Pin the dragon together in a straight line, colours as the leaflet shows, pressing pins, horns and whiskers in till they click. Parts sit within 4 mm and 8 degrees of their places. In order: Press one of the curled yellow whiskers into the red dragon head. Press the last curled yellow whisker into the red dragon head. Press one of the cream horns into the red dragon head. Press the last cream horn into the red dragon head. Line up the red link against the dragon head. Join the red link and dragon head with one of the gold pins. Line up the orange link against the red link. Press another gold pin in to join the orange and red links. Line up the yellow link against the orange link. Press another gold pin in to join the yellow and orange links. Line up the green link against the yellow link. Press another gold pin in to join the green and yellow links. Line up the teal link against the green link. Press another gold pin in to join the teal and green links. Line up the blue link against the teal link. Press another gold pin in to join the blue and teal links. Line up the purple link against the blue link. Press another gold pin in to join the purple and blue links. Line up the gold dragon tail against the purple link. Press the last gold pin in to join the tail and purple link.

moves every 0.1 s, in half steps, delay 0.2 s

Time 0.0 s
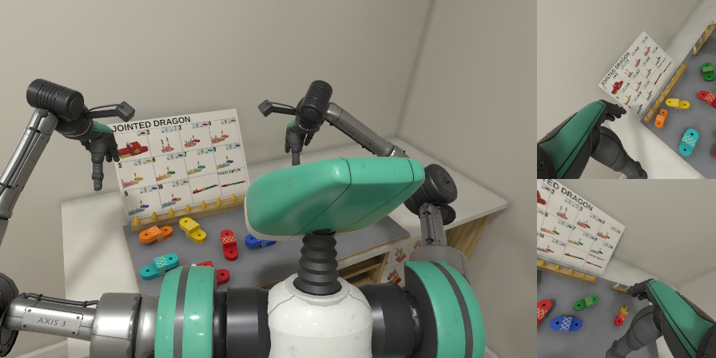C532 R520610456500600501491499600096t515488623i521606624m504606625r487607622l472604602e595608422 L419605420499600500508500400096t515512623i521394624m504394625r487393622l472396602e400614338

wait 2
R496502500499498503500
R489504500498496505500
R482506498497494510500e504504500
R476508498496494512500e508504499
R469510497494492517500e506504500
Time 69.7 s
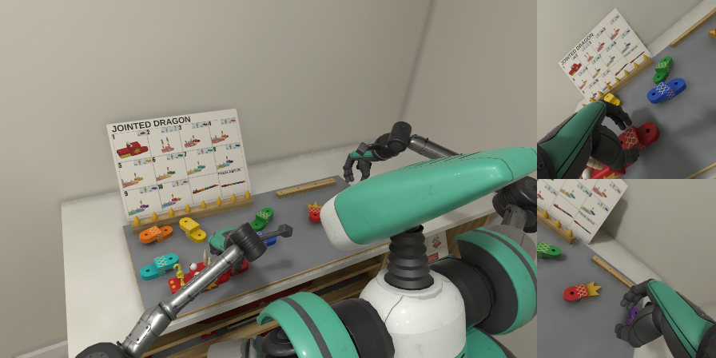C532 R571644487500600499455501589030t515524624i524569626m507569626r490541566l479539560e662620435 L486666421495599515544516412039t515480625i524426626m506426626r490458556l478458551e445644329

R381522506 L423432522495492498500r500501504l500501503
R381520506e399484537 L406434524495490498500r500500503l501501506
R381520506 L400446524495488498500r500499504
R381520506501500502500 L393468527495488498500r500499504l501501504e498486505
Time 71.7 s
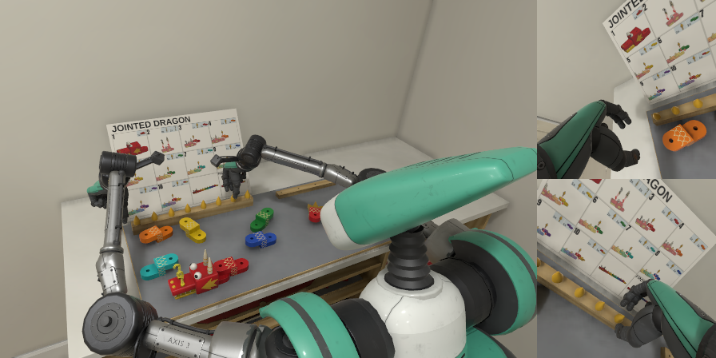C532 R481661492500600500455500589030t515524624i524569626m507569626r490541566l479539560e570621436 L411648441500600500569499428046t515483625i524423626m506423626r490460566l479461559e446636348

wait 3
R502498499 L502498499
hold
hold
L500498500
hold
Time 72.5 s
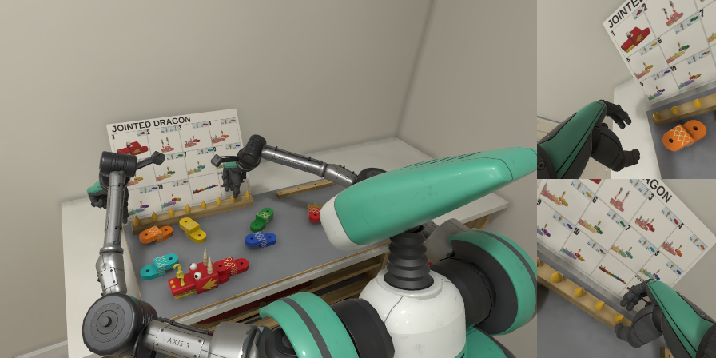C532 R481660492500600500455500589030t515524624i524569626m507569626r490541566l479539560e571621436 L411648441500600500569500428046t515483625i524423626m506423626r490460566l479461559e446636348

hold
R504510500t500505500i500494500m500494500
R506522504
R506530504t500505500i500494500m500494500
R503526501t500504500i500494500m500494500
R502516499t500504500i500494500m500494500
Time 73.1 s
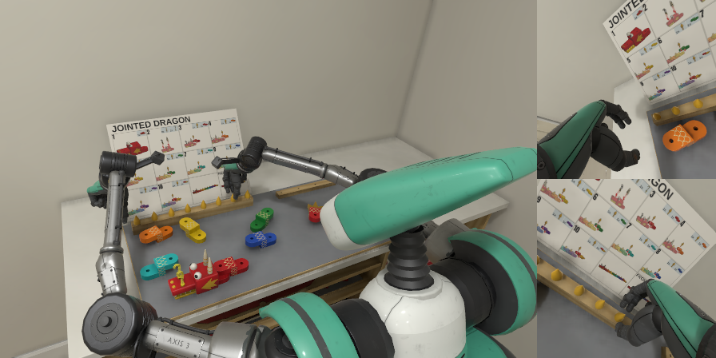C532 R481663492500600500454500589023t515527624i524565626m507565626r490541566l479539560e571622437 L411648441500600500569500428046t515483625i524423626m506423626r490460566l479461559e446636348

Rt500504500i500494500m500494500
Rt500504500i500499499m500500499
Rt500505500
Rt500504499i499495499m500496498r500500499
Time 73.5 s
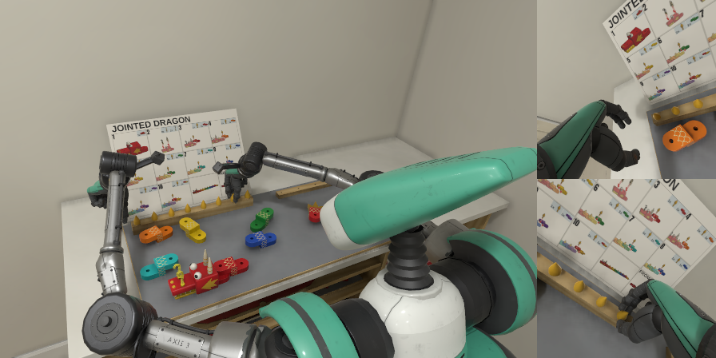C532 R482666493500600500455500589013t515532624i524560626m507560626r490541566l479539560e572623438 L411648441500600500569500428046t515483625i524423626m506423626r490460566l479461559e446636348

R499498498t501509497i498491498m499491498r500500497l500500498
R500490500t501515494i498488497m499488496
R500476500t501516494i498489496r500500497l501500497
R499452498t501517494i498489496r500500497
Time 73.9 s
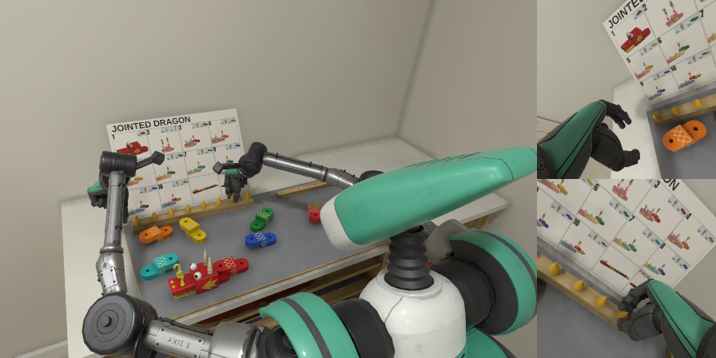C532 R482666493500600500455500589011t515534625i524559626m507559626r490541565l479539559e572623438 L411648441500600500569500428046t515483625i524423626m506423626r490460566l479461559e446636348

R499434492t502517494l501501497
R500440464r500500497
R499456432r500500497l500500498e524464513
R496480408l500500498
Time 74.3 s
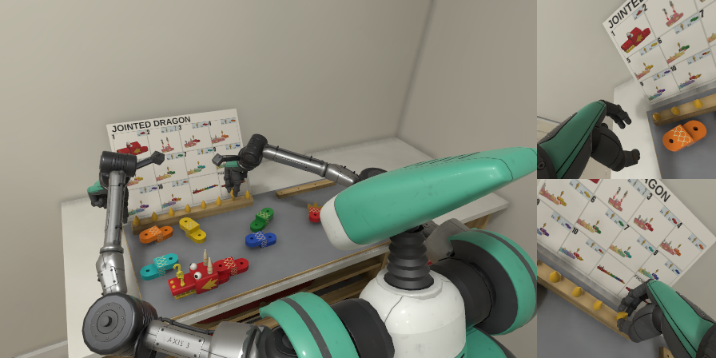C532 R481658492500600500455500589009t515534624i524557626m506558625r491540562l479539556e571620436 L411648441500600500569500428046t515483625i524423626m506423626r490460566l479461559e446636348

R496494397r499500497l500500498
R496504391
R496504391498500501500
R493506389r500501499l500501499e499490496
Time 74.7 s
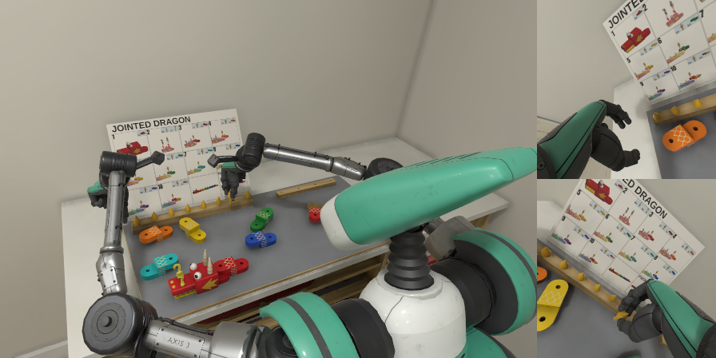C532 R480653476500600501455499589009t515534624i524557626m506558625r490540559l479540553e576615439 L411648441500600500569500428046t515483625i524423626m506423626r490460566l479461559e446636348

R494506391e495486491
R494506391497500499500e484488487
R496504391r500501499l500501499e481488484
R496504391
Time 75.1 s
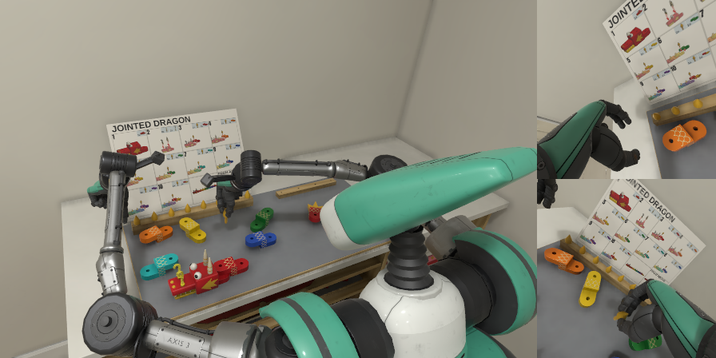C532 R479655454499600501455499589009t515534624i524557626m506558625r490541557l478541552e577612439 L411648441500600500569499428046t515483625i524423626m506423626r490460566l479461559e446636348

R495504395
R495506412r500502499
R497504433497500499500
R499502462
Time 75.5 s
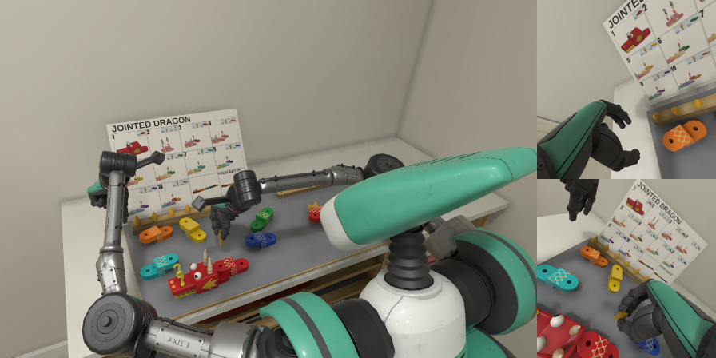C532 R478656433499600500455499589009t515534624i524557626m506557625r490542556l478542551e573611435 L411648441500600500569500428046t515483625i524423626m506423626r490460566l479461559e446636348

hold
hold
hold
hold
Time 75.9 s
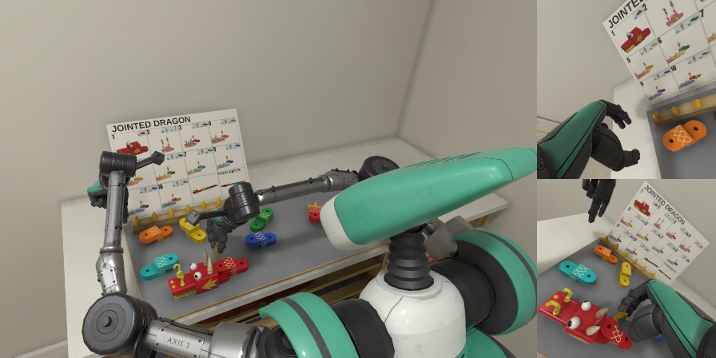C532 R477657424499600499455500589009t515534624i524557626m506557625r490543556l478542551e570611433 L411648441500600500569500428046t515483625i524423626m506423626r490460566l479461559e446636348

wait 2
R519498510 Lt500504500i500496500m500496500
R542496521e540490528 L504498499
R568492535e567490543 L524500495500502500500
R584492544e582492549 L549500488500506500500
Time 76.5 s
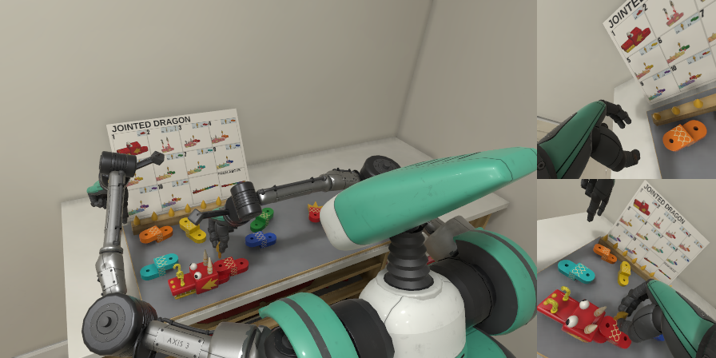C532 R480656425499600499455500589009t515534624i524557626m506557625r490543556l478542551e571611434 L411648441500600500569500428049t515485625i524421626m506421626r490460566l479461559e446636348

R592490547500500500500e595494548 L579500482500508500500
R595494548e597500543 L598504477500510500500
R595490548500500500500e600500535 L608502475500512500500
R595494548e598504528 L612504474499512498500
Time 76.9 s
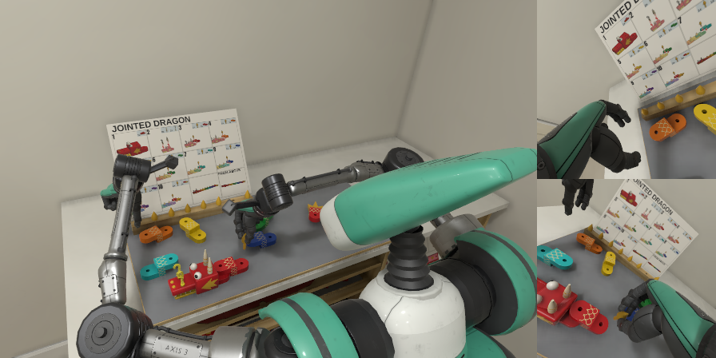C532 R496655433499600499455500589009t515534624i524557626m506557625r490543556l478542551e586609443 L423649438500600500566500425053t515487625i524419626m506419626r490460566l479461559e445637344

R595492548e604504521 L612504474499512498500
R593492549 L612506474499512498500
R593490549501500497500 L610504474499512498500e499498492
R595492548 L610506474497512499500e499498498
